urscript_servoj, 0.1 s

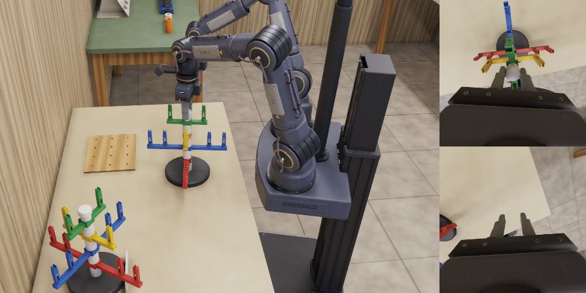R joints 8 23 0 99 -23 58 13, 454 -306 152, 0 0 -100, -16 -99 0, 33. L joints -36 23 -9 96 -15 72 30, 415 68 253, 0 0 -100, -7 -100 0, 32. Torso joints 505. Base. Camera 164 1361 1071, 9 -81 -59, -99 -13 3
servoj([0.1456, 0.3970, 0.0003, 1.7232, -0.4091, 1.0065, 0.2304]) # right
rq_move(179) # right
servoj([-0.6301, 0.4053, -0.1509, 1.6677, -0.2607, 1.2488, 0.5191]) # left
rq_move(182) # left
set_torso([0.505])
set_base([0.000, 0.000, 0.0000])

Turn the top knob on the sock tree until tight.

servoj([0.1453, 0.3970, 0.0004, 1.7226, -0.4092, 1.0073, 0.2305]) # right
servoj([-0.5586, 0.4046, -0.0603, 1.6691, -0.2949, 1.2549, 0.0812]) # left
rq_move(255) # left
set_base([0.000, 0.000, -0.0003])
